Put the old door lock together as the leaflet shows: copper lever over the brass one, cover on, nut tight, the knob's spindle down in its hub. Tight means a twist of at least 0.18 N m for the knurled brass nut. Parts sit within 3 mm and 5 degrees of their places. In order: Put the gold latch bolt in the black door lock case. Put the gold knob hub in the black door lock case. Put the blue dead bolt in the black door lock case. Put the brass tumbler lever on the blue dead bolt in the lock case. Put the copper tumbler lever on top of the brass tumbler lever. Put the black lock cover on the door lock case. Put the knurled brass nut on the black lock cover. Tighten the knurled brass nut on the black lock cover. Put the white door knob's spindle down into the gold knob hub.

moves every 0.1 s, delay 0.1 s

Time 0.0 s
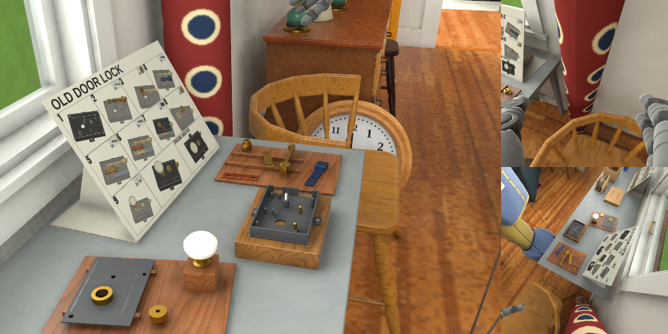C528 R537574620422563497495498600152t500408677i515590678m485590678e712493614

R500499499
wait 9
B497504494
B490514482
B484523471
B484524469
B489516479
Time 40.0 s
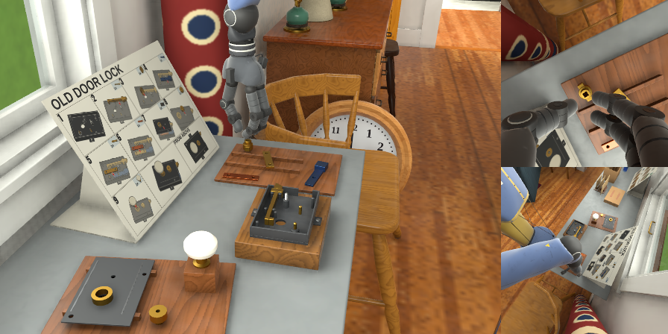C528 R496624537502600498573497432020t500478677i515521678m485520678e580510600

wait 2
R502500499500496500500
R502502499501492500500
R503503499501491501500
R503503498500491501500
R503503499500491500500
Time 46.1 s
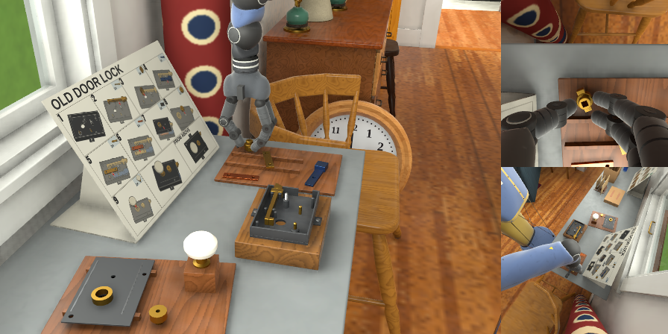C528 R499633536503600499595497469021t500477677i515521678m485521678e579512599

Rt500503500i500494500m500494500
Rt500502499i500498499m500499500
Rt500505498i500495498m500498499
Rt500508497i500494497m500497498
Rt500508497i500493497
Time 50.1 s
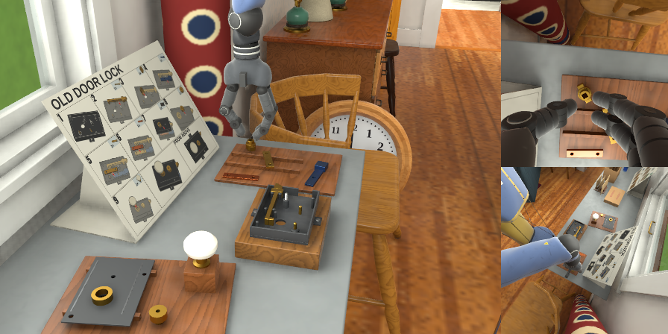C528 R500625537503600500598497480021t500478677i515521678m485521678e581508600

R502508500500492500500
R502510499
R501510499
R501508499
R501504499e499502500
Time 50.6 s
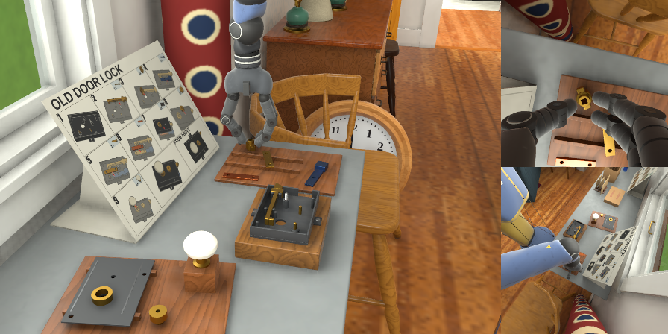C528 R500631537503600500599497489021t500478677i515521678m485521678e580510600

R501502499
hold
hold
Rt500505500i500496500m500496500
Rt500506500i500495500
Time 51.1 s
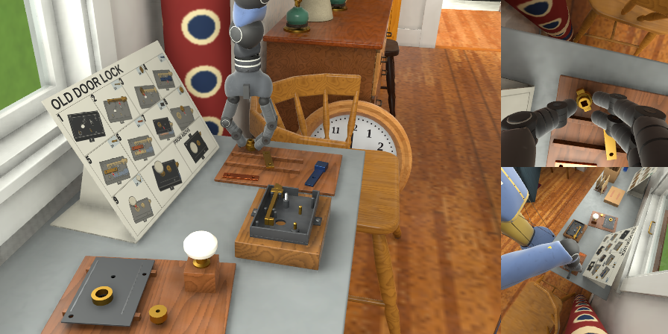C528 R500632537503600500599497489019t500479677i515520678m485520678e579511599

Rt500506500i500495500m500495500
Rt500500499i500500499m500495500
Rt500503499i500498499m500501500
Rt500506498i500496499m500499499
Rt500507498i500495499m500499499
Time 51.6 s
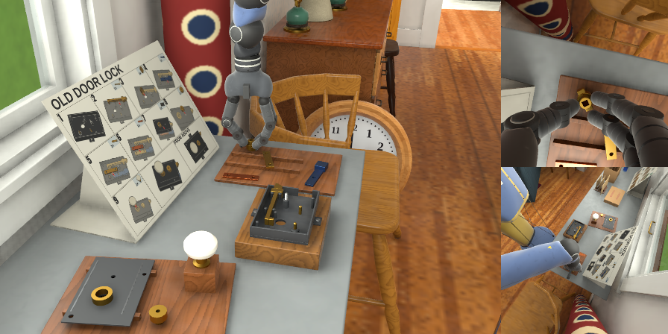C528 R500632537503600500599497489013t500482677i515518678m485516678e579511599

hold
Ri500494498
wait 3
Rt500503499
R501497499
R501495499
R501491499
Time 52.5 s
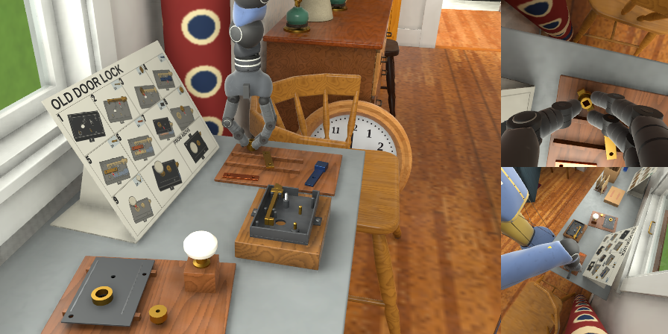C528 R500632537503600500599497489010t500484676i515518678m485515677e579510599

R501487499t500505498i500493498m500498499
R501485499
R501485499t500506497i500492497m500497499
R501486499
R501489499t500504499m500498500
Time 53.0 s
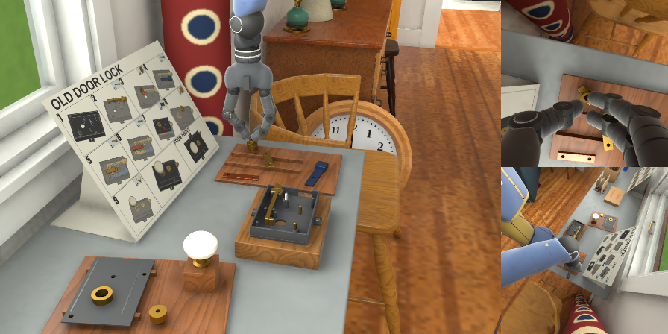C528 R500626537503600500599497489002t500488675i515513677m485513676e581509600

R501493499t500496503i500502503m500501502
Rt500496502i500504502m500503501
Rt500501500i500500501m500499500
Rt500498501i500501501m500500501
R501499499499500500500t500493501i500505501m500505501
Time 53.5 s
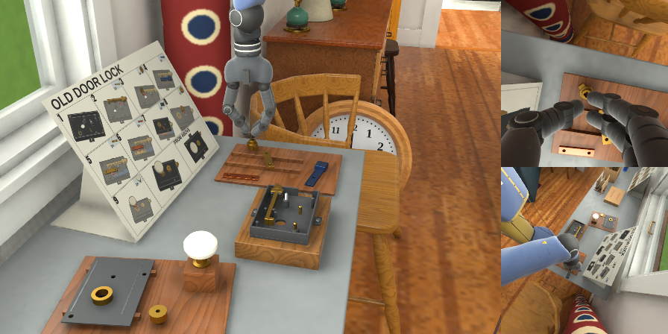C528 R500624537503600500599497489001t500489675i515512678m485513677e581508600

R501499500494497497500t500483502i500514501m500514501
R501500502488493493500t500486500i500513500m500513500e503507505
R500501503482491491500t500491500
R499501503479489490500
R500501503478489490500
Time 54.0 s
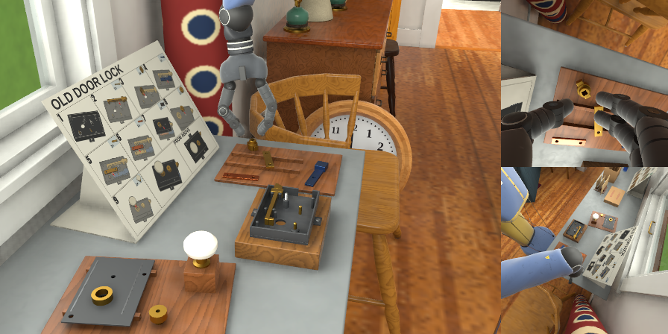C528 R500624537515597481599485501031t500472677i515526678m485526678e582510602

R500502503478490491500i500501500
R500502503479491493500
R500501502482493495500
R501499500489496497500
hold
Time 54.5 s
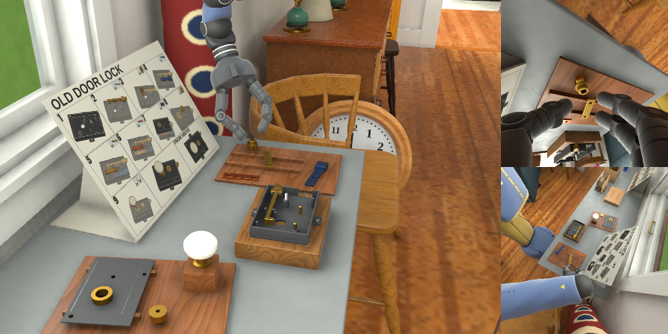C528 R500626538533581452594477525033t500472677i515527678m485527678e578517600

hold
hold
hold
hold
R501500499
hold
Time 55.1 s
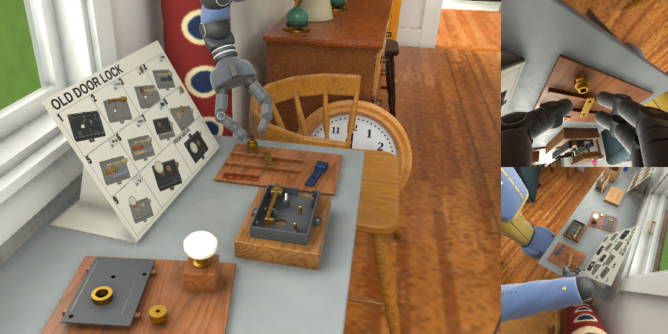C528 R500626538533580451594477526033t500472677i515527678m485527678e577518600

hold
hold
R502505498501498500500e493499494
R503511496501496500500e489500491
R502513496
R501512498
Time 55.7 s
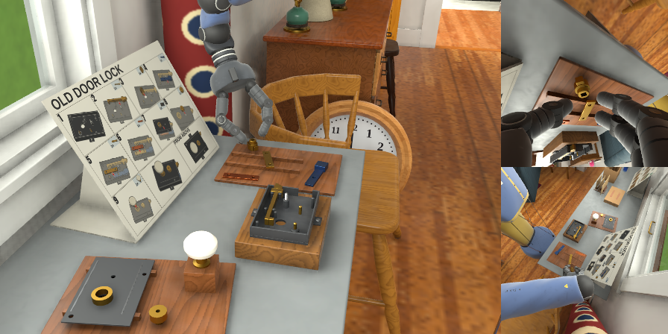C528 R501629537535581453593476529033t500472677i515527678m485527678e575518598

R501509500
R501506500
R502504499
R501503498
hold
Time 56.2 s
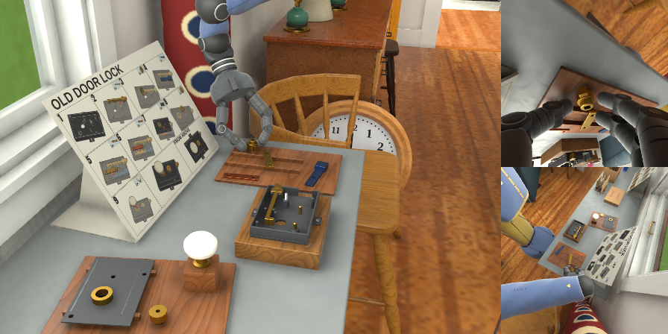C528 R501633537535581453593477529032t500472676i515527678m485527678e574520598

R502502499
Rt500507501i500491500m500492500
Rt500510501i500488500m500488500
Rt500511501i500488500m500488500
Rt500500499i500498499m500499499
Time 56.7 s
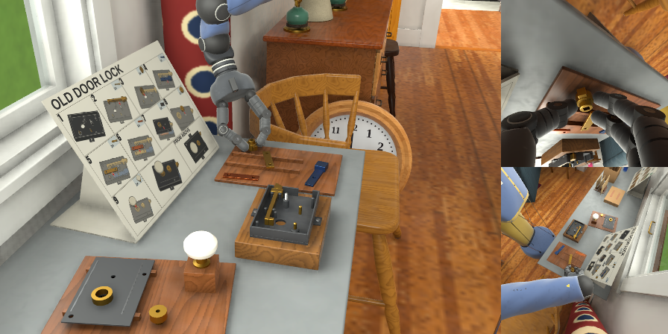C528 R500634537535581452593477529016t500480677i515520679m485517678e574520598

Rt500503498i500496497m500500499
Rt500506496i500493496m500499498
Rt500507497m500497498
Rt500508497i500491497m500496498
Rt500507498
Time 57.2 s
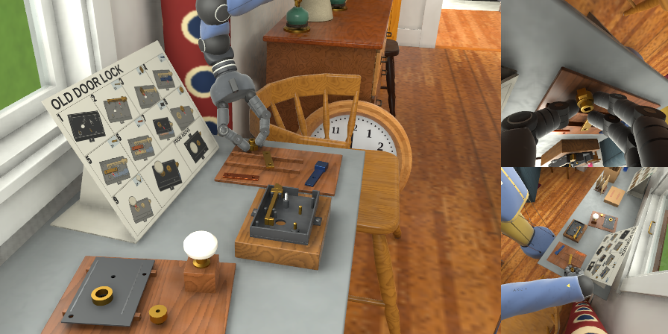C528 R501634537535581452593477529014t500481675i515521678m485515676e574520598

Rm500498500
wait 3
R502498499
R502496499
R501494499t500505499m500501501
R500491499t500502499i500493498m500503501
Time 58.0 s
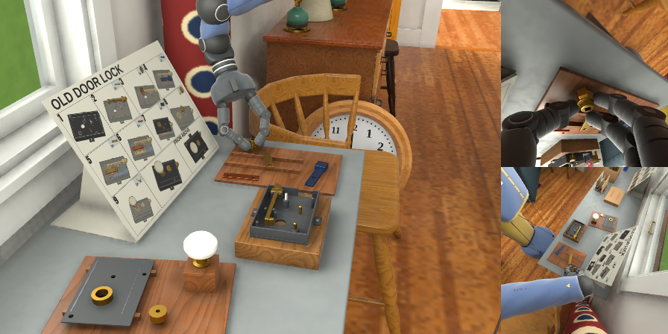C528 R501633537535581453593476529013t500481676i515521678m485513676e574520598

R501488499t500501500i500494499m500504501
R501487499
R501486499t500503499m500501500
R501486499t500505498i500494498m500499500
R501489499t500506498
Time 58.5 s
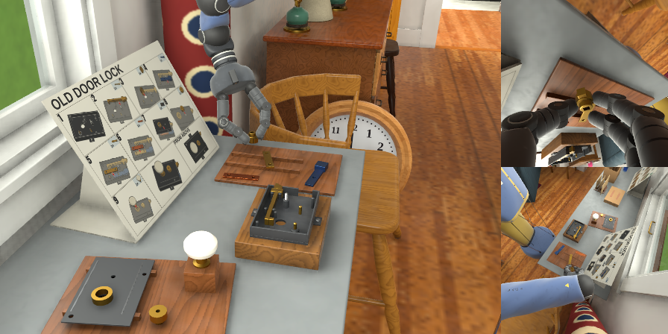C528 R501627537535581453593477529016t500480676i515520678m485516677e576517598

R501493499t500507498i500493498m500498500
R501496499i500492497m500497499
Rt500508498i500491497
Rt500507497i500490496
Rt500508497i500489496m500498499
R502493496500502500500
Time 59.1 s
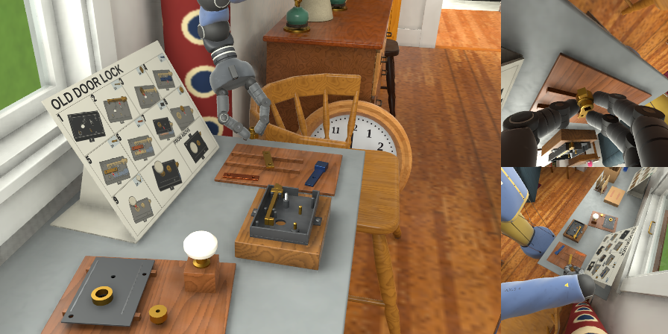C528 R501626537535581453593476529013t500482676i515521679m485513676e576516598

R502483492500506501500
R504478484500513501500
R506479474500521500500e534514528
R507481467500527500500e541522532
R507483464500530501500e544530533
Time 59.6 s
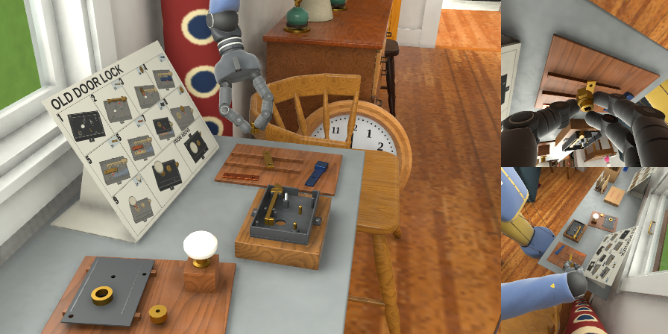C528 R502619531525581447597477511012t500482676i515521678m485512675e586519606

R507487462499532501500e542528528
R508490461498532501500e538521523
R508491458498534501500e532519518
R509492455499536502500e524514513
R510494453498537502500e513508506
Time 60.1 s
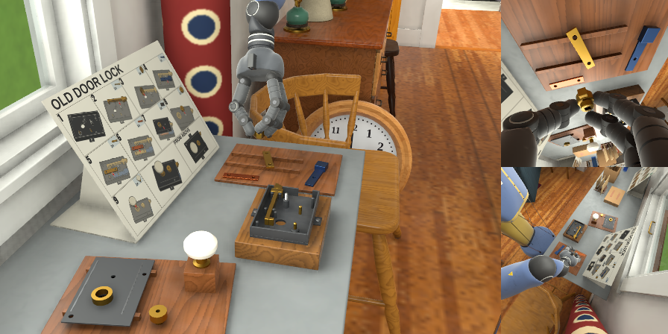C528 R504613510492582443587478456012t500482676i515521678m485512675e605530619

R510495453498537501500
R510496455498535501500
R509499458499531501500
R508500461499528501500
R507500463499526501500e452484470
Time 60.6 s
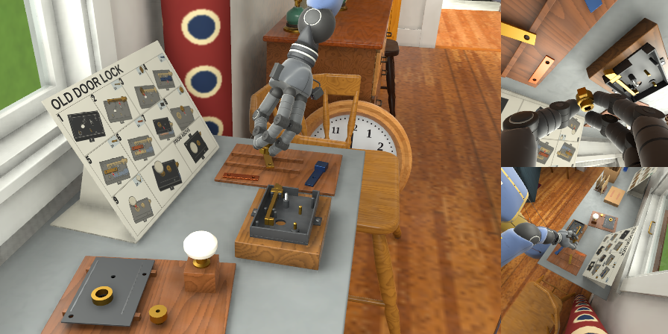C528 R508612487457581459543478412012t500482676i515521678m485512675e599530616

R507500468499523501500e451480465
R507500473500519501500e452480461
R506501475500517500500e454481459
R505501477500516500500e455480455
R505501477500516500500e454478448
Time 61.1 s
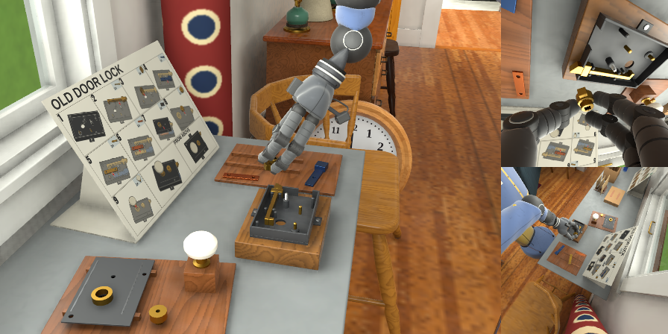C528 R510613471443579479503477403012t500482676i515521678m485512675e567517591

R505501476500516500500e455475442
R505502476501516500500
R505504476501516500500
R504504476501515500500
R505504477500515500500
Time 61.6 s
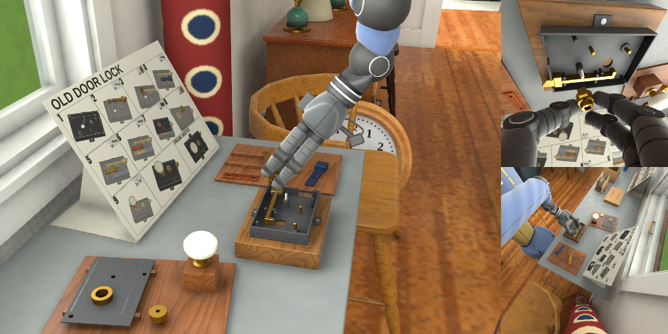C528 R512615459439579496475475406012t500482676i515521678m485512675e545505557

R505505477500515500500e475481429
R505509477501514500500e480476427
R504512477501511501500e485479432
R504510485e493489460
R502502495500502500500
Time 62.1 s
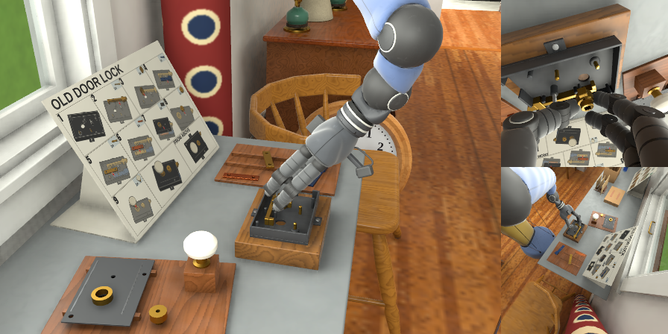C528 R514620449438578509455475414012t500482676i515521678m485512675e535495526

hold
hold
R501503500500500499500e500502505
R500507500499500499500e501500507
R500508501499500499500e502497503
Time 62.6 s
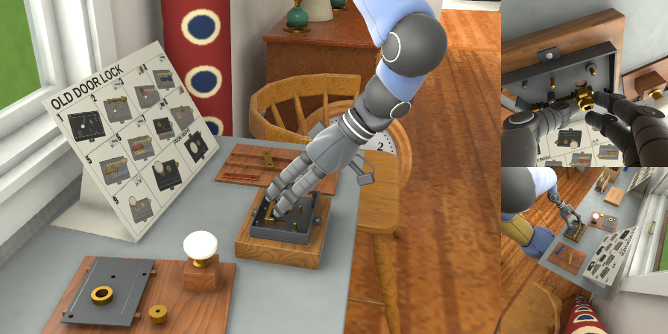C528 R514622448439579510453475415012t500482676i515521678m485512675e535493522

R501507500e501496499
R502505499e501495497
R501503499e502493497
R501502499e502492497
Rt500507498i500488496e502493497
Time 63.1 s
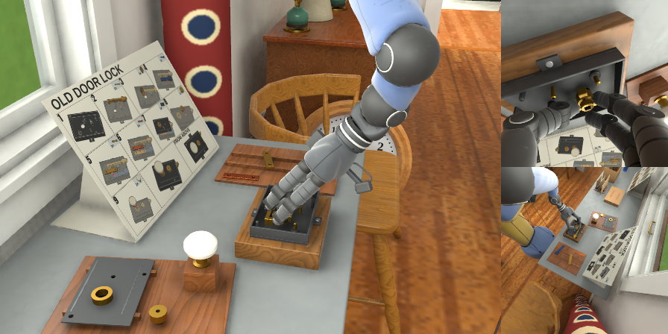C528 R514625449440579509453474415012t500482676i515521678m485512675e536489518

R502500499e502494499
hold
hold
hold
R501499499
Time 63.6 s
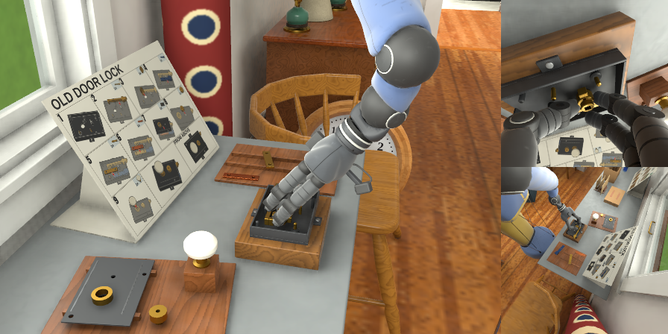C528 R514626449440579509453474415012t500482676i515521679m485512675e537487517

hold
R501499498
R501500498
R501501498
R501501499
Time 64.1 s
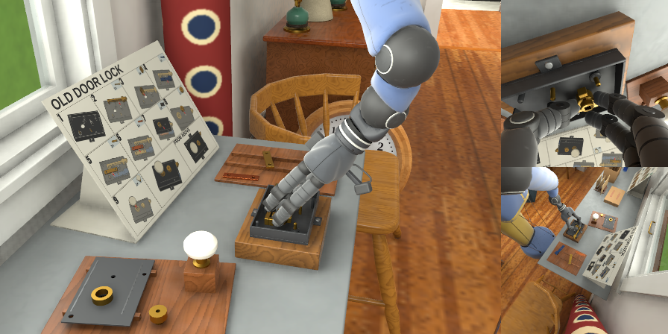C528 R514626448440579510453474415012t500482676i515521679m485512675e537487516

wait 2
R501500498
R500498498
hold
R501499499
hold
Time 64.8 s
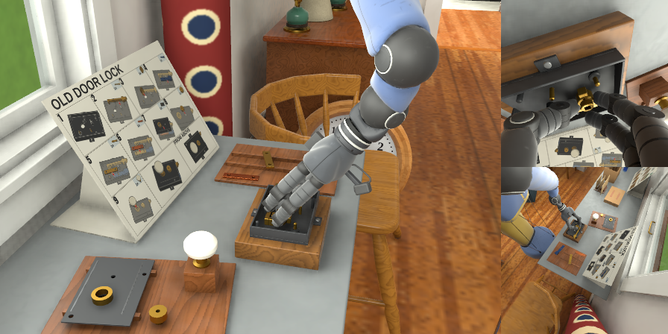C528 R513626448440579510453475415012t500482676i515521679m485512675e537487517

R501500499
R501501499
hold
R501501499
hold
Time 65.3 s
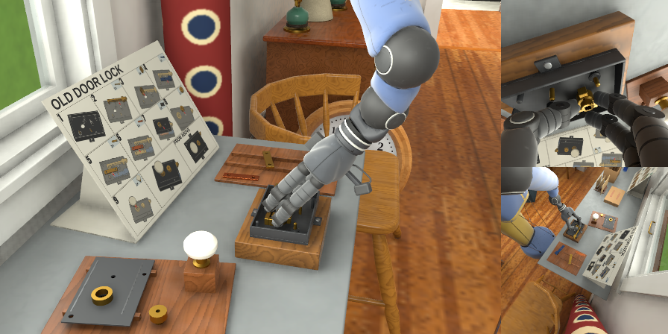C528 R513626448440579510453475415011t500482676i515521679m485512675e537487516

R501501499
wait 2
R501500499t500505498i500486495
Ri500488496
R501499499t500504499m500500501
Rt500503499i500491497
R501500499t500501500i500497499m500501500
Rt500499500i500501500m500500499
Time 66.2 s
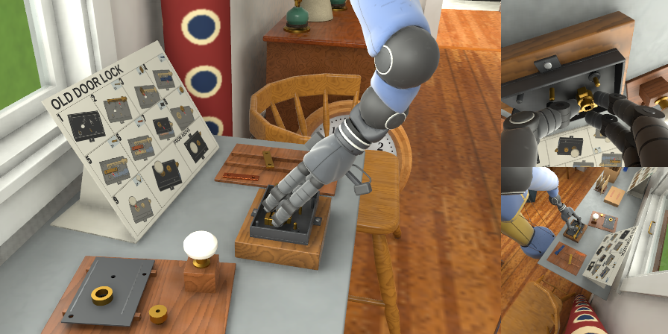C528 R513626448440579510453475415012t500482676i515521679m485512676e537487516

R500500499t500498500i500502500m500502499
Rt500497500i500502500m500503500
hold
Rt500495501i500503500m500504501
Rt500494501i500502500m500503500
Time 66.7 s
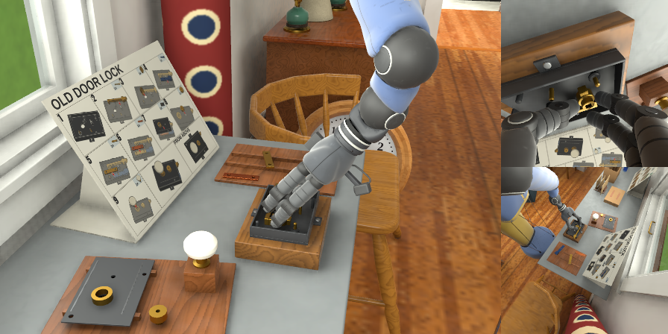C528 R513626448440579510453475415016t500481675i515524679m485515675e537487517

R501499499t500493501
hold
R501500499t500494501
Rt500494502
R501500499
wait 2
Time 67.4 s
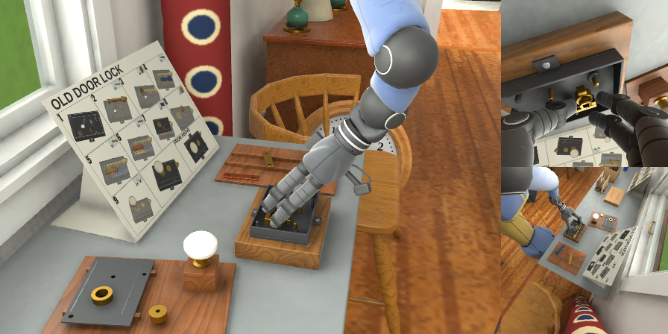C528 R513626448440579509453475415022t500477675i515526679m485517675e537487516

R502498499
R503497499t500494502
hold
R501496499t500497501
R501487500t500499501
R502477501500498499500t500503501i500493499m500502503e512483515
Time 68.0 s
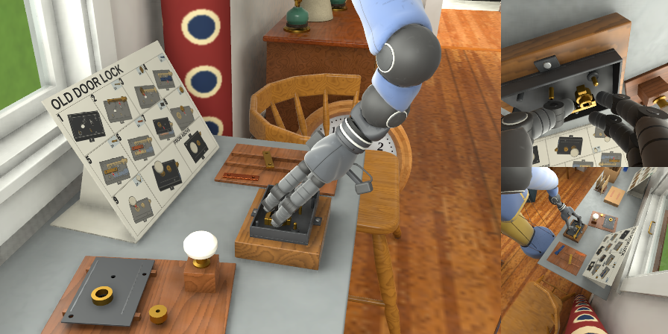C528 R514625448440579509453474415026t500473677i515526679m485517675e537487516

R504472507504490495500t500506500m500501503e521474536
R506470513507481490500t500507499i500493499m500500502e529478559
R507474518508475489500t500507499i500495499m500497500e531491575
R508483519506473489500t500504498i500497499m500498499e530505578
R507488519506471490500t500506498i500495499m500495499e530513576
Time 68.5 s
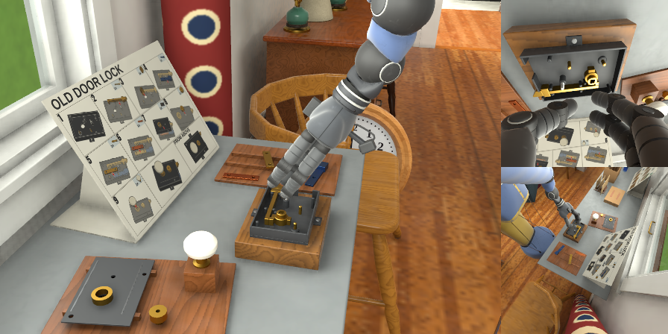C528 R516611454449586502477488403015t500481677i515518678m485517678e552476545

R508489519507470491500t500501500i500499500m500499500e529513566
R510490523512466495500t500504499i500497499m500497499e527508551
R512491526516462499500t500497501i500501501m500501501e525502538
R513493527519459501500t500501500i500499500m500499500e523501532
R514495527519459502500t500498501i500501501m500501501e522502528
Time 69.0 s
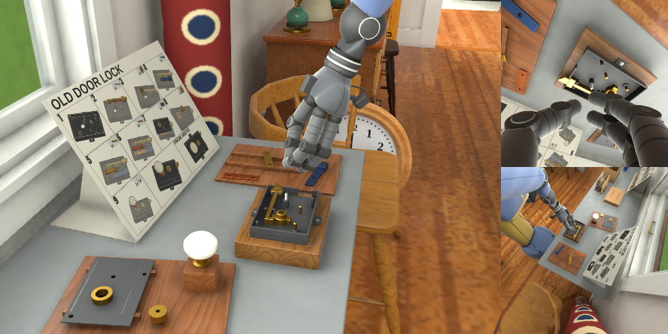C528 R522607467461592493539510408010t500483676i515515678m485515678e566478569

R513496527520460502500t500500501e520502525
R513498528520460501500e519503524
R513499528520460501500m500501500e519505524
R514500528520460501500e519507525
R514502527520460500500e516516528
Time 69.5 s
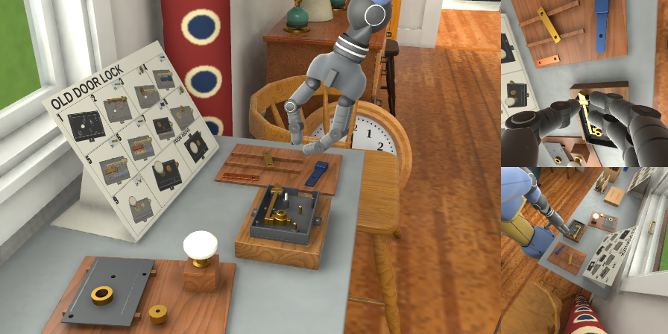C528 R529606483462592497588535469011t500483677i515516678m485516678e577479582

R513503527519460500500e517518528
R513505527518461499500e519515526
R513506527518462498500e519514524
R512507525515464492500e519516524
R510508523511468485500e515514519
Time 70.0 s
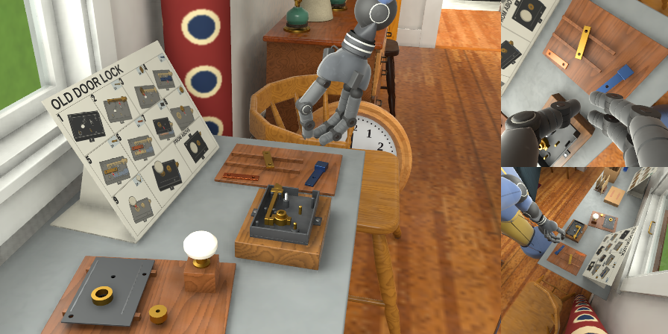C528 R536609498466594501583530547011t500483677i515516678m485516678e586487595

R508510522509469482500e510512514
R508515522505469482500e508516513
R509521523502469481500e504519511
R508524519501477485500e498517507
R505524512501488493500e495521506
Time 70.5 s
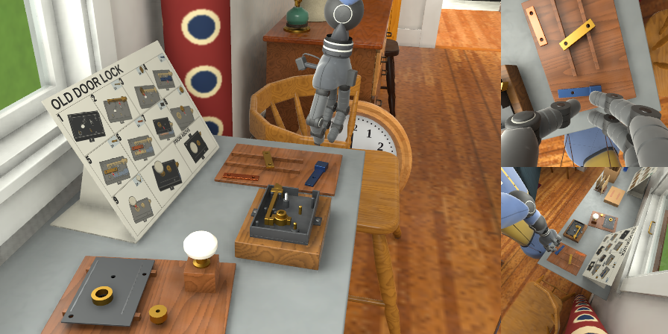C528 R540617509495600500551503586011t500483677i515516678m485516678e590493600

R503517505e497520507
R502506501500499500500
hold
hold
hold
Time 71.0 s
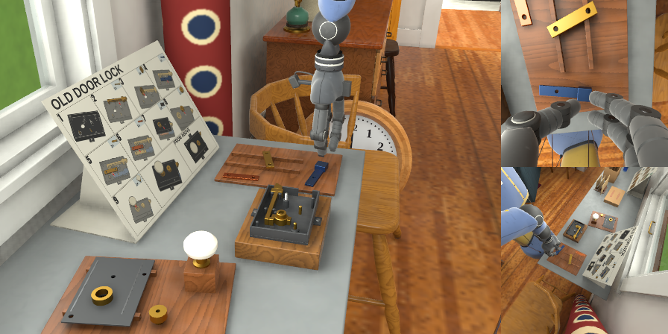C528 R542624513502600500542499591011t500483677i515516678m485516678e588499602

R501499499
R501500499
R500505501500501501500
R500510503501502501500
R501512503
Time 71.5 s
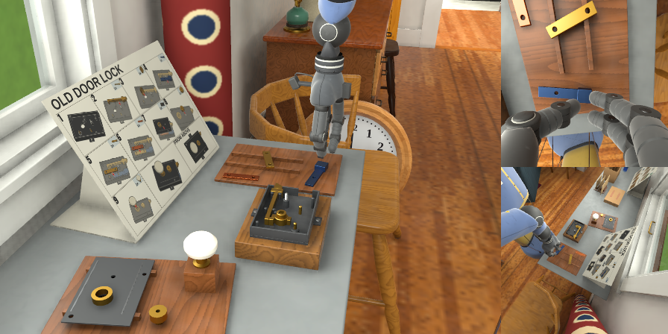C528 R542626513501600500543500590011t500483677i515516678m485516678e588500602

R501512500e499516507
R500509499e499520507
R501507499e500517507
R501504499
R501502499
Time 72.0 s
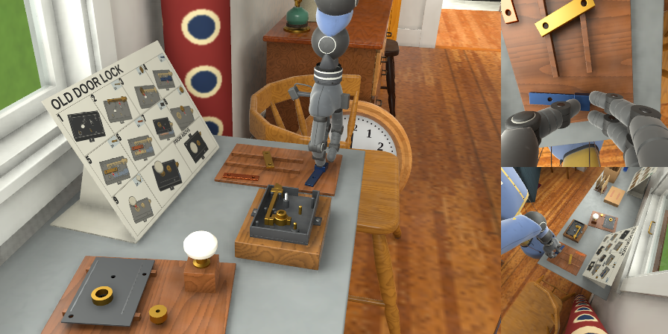C528 R542632514501600501543499590011t500483677i515516678m485516678e586507603

R501501499t500501500i500499500m500499500
Rt500505500i500495500m500495500
hold
Rt500504500i500495500m500495500
R501501499500500500500t500499500i500494500m500495500
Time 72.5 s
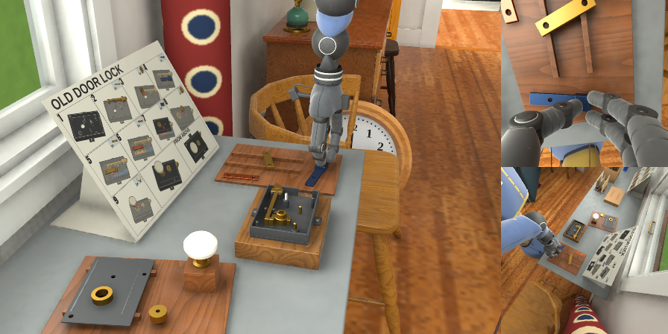C528 R541632514500600500543499590004t500486677i515513678m485513678e586507603

Rt500501500i500497500m500499500
Rt500505498i500497498m500497498
Rt500509497i500495497m500495497
R501501499t500511495i500492496m500492496
R501500499m500492497
R501498499
R501494499
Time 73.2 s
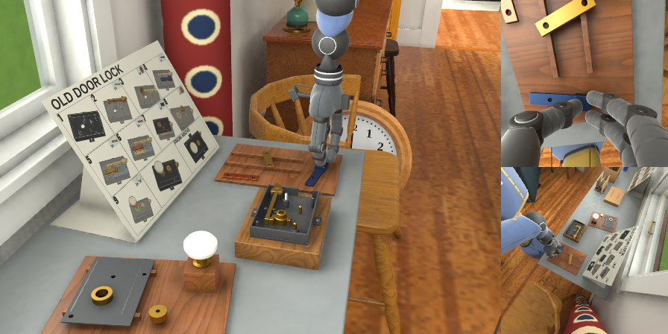C528 R541632514500600500543500590004t500486677i515512678m485512678e586507604

R501490499
R501486499
R501484499
R501485499
R501488499
